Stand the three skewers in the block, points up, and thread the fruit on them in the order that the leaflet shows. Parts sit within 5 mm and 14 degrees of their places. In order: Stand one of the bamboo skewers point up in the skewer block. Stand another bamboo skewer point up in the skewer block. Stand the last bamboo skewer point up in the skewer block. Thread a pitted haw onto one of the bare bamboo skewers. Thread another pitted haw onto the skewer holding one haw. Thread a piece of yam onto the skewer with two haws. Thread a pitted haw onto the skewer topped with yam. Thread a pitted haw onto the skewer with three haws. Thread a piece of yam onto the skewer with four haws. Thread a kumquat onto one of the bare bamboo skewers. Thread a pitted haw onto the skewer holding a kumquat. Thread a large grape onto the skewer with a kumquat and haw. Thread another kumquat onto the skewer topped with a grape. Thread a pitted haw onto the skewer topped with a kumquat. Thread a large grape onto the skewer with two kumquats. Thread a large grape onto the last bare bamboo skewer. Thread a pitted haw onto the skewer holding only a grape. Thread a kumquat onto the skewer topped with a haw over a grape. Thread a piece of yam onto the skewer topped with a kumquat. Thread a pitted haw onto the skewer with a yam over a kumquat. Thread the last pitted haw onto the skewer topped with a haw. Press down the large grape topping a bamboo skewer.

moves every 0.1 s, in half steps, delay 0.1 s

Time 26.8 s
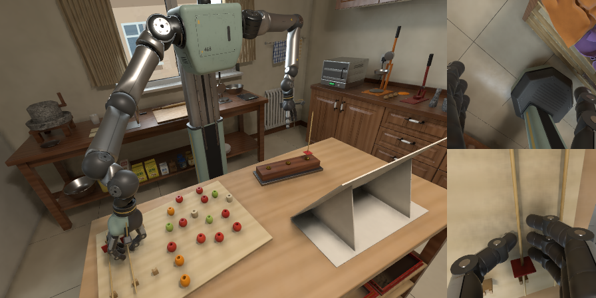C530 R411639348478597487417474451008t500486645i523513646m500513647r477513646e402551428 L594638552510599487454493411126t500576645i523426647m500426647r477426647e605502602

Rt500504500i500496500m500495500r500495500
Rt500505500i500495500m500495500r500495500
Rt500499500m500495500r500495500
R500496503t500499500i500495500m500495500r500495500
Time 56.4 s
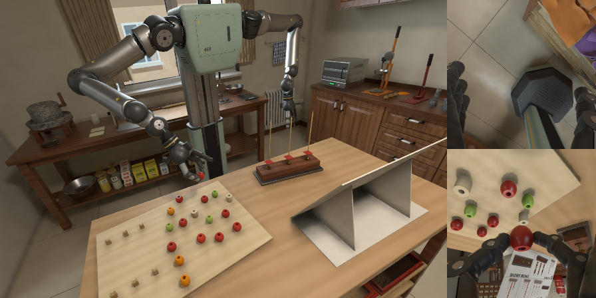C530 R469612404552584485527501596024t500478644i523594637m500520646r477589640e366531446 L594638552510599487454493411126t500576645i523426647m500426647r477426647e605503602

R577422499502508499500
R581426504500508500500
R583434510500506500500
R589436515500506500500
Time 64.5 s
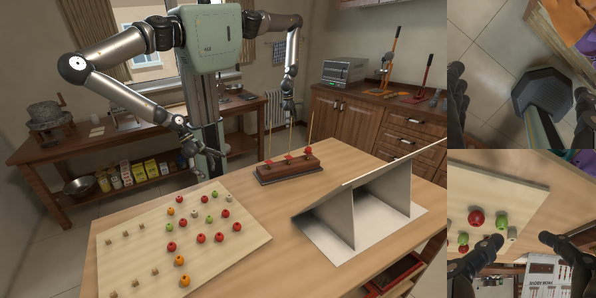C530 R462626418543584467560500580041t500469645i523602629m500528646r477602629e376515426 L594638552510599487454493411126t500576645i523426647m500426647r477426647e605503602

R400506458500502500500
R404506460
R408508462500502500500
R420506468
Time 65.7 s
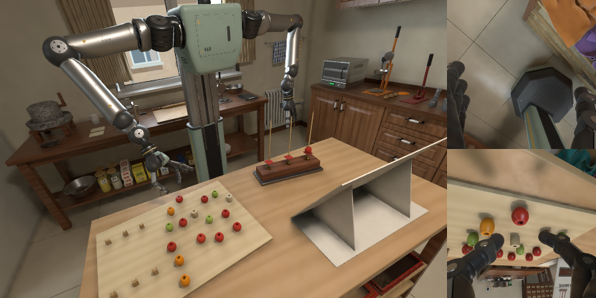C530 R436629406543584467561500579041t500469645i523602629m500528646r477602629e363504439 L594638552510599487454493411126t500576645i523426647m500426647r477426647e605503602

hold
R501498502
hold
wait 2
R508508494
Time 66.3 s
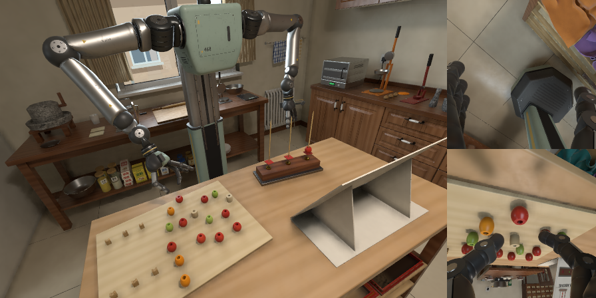C530 R436629406543584467561500579041t500469645i523602629m500528646r477602629e363505439 L594638552510599487454493411126t500576645i523426647m500426647r477426647e605503602

R516518488
R519538485
R518554487t500501500m500499500
R510550493t500505500m500495500
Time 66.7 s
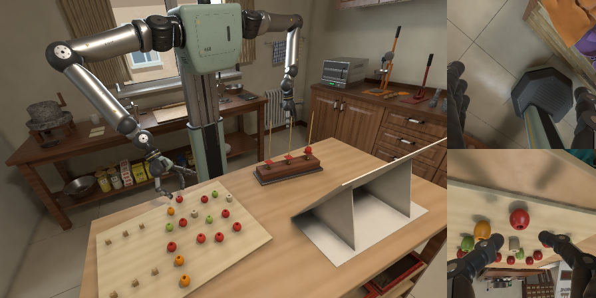C530 R440637403543584467561500579041t500469645i523602629m500528646r477602629e369511432 L594638552510599487454493411126t500576645i523426647m500426647r477426647e605503602

R502534499t500508500m500492500
R497516502m500495500
R498504504m500495500
Rt500505500m500496500
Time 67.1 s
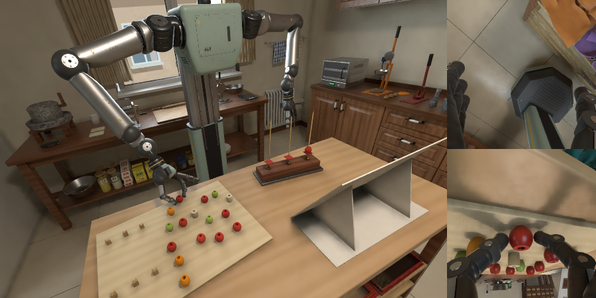C530 R440641403543584467561500579027t500476645i523602629m500522647r477602629e372514430 L594638552510599487454493411126t500576645i523426647m500426647r477426647e605503602

Rt500502499i500499501m500495499r500499501
Rt500504499i500495505m500494498r500494505
Rt500503499i500494505
Rt500505499i500494505m500493498r500494505
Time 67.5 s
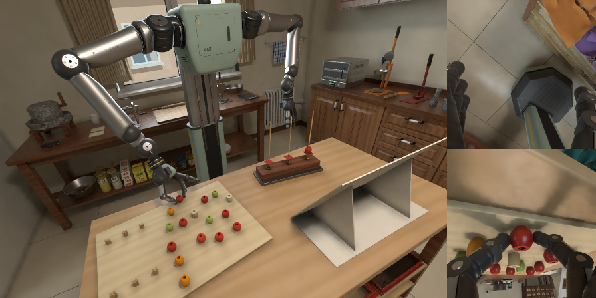C530 R440641403543584467561500579025t500477645i523598633m500520646r477598633e372514430 L594638552510599487454493411126t500576645i523426647m500426647r477426647e605503602

R498496501i500494505r500494505
R500484500i500494505r500494505
R506468498i500495503r500495504
R521446494i500499500r500498501
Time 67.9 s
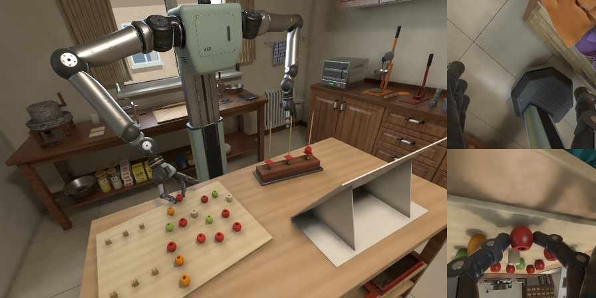C530 R441638403543584467561500579024t500478645i523593638m500520646r477593638e370512431 L594638552510599487454493411126t500576645i523426647m500426647r477426647e605503602

R538428487r500501499
R555420483
R570416482
R577418482500498500500
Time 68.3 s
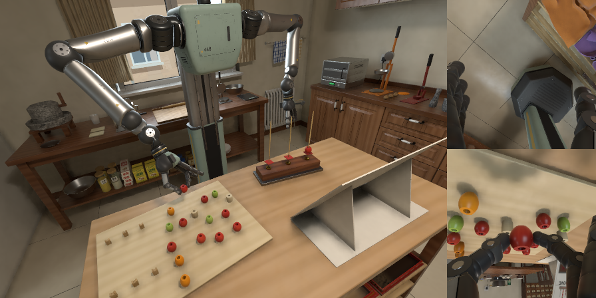C530 R452622399543584467561500579024t500478645i523589640m500520646r477590639e367507433 L594638552510599487454493411126t500576645i523426647m500426647r477426647e605503602

R579422485
R583426490500498500500
R584428494500498500500
R586430498500498500500
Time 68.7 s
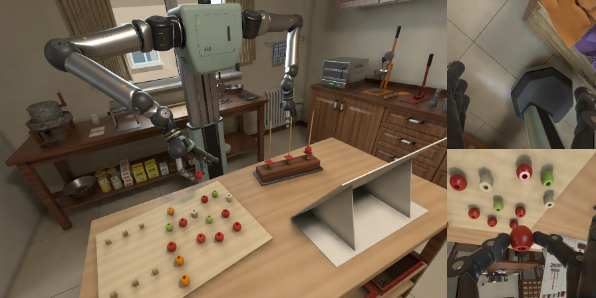C530 R472604396543584467560501580024t500478645i523589640m500520646r477590639e372507428 L594638552510599487454493411126t500576645i523426647m500426647r477426647e605503602

R587434502500498500500
R590434509500496500500
R592436513e578494441
R593438517500498500500e590488439
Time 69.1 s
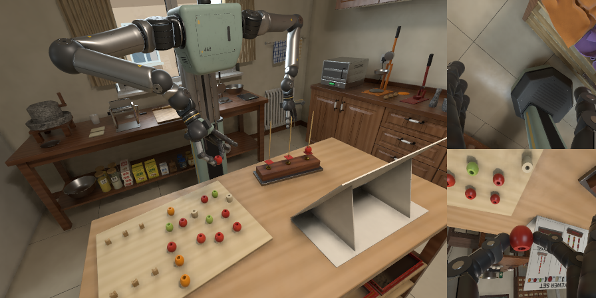C530 R489592398544584468558500581024t500478645i523589640m500520646r477590639e385507417 L594638552510599487454493411126t500576645i523426647m500426647r477426647e605502602

R591442521500498500500e596486445
R593444527500498500500e607484449
R593446530500498500500
R593448533500498500500
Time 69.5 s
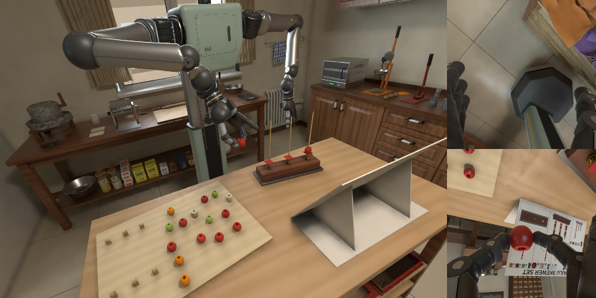C530 R513578404545584469557500582024t500478645i523589640m500520646r477590639e407503406 L594638552510599487454493411126t500576645i523426647m500426647r477426647e605502602

R591454537500498500500
R591456541500498500500e620474479
R593460547500498500500e624472488
R591464551500498500500e623474497
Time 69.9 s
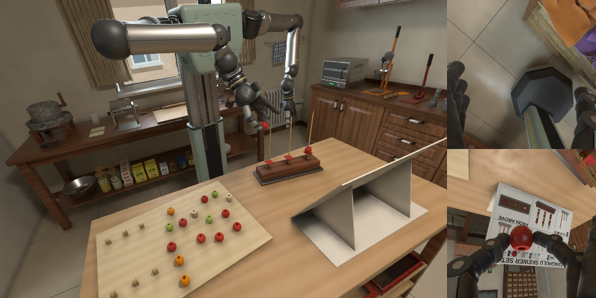C530 R531570411545584469555500583024t500478645i523589640m500520646r477590639e433498401 L594638552510599487454493411126t500576645i523426647m500426647r477426647e605502602

R591470554500498500500e620476509
R588476556500498500500e616464517 Le504502499
R589478561500498500500e613456527
R588484559499496498500e608470533
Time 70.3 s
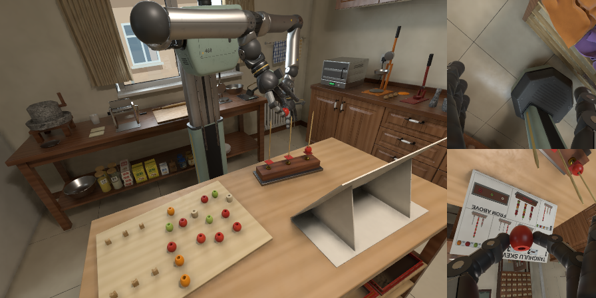C530 R554565425546584470554501584024t500478645i523589640m500520646r477590639e458490405 L594638552510599487454493411126t500576645i523426647m500426647r477426647e605502602

R586498563e603490540
R584502564
R582506566
R577514562
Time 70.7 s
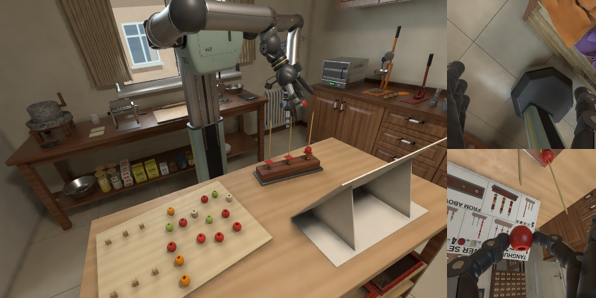C530 R570566437546584470553501585024t500478645i523589640m500520646r477590639e480489415 L595638552510599487454493411126t500576645i523426647m500426647r477426647e605502602

R567520555
R547518539500498500500
R525508523
R507502510
